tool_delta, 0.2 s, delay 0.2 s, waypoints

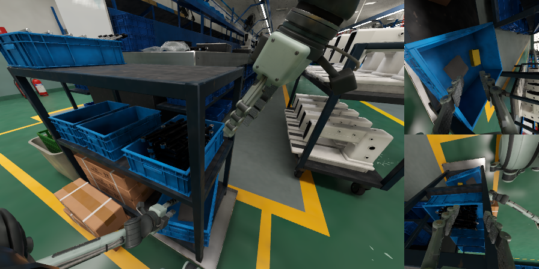R 85 130 272, -30 91 29, -70 0 -71, 61. L -136 620 374, 30 64 71, 28 -77 57, 40. Camera 907, 0 51 86, 100 0 0

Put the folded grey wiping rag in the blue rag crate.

R500500500500500500500 L504464417512502497528
